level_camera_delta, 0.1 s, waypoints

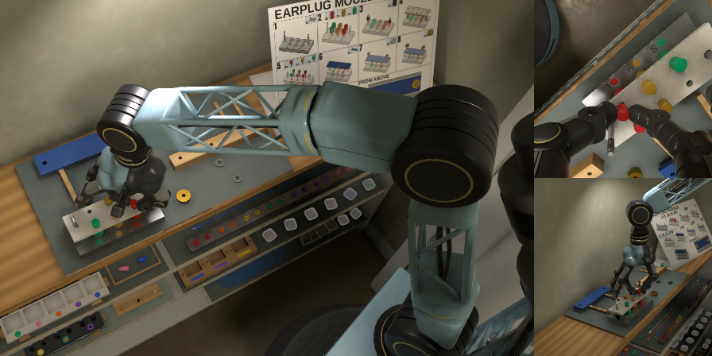R -136 1015 517, -6 100 1, -98 -6 21, 9, tips 0 -17 175, 30 95 176, 0 15 178, -30 95 176. Camera 1108, 11 86 50, 99 -12 0

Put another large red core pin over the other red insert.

R500505500500500500491t500510496i500499500m500488495r500500499
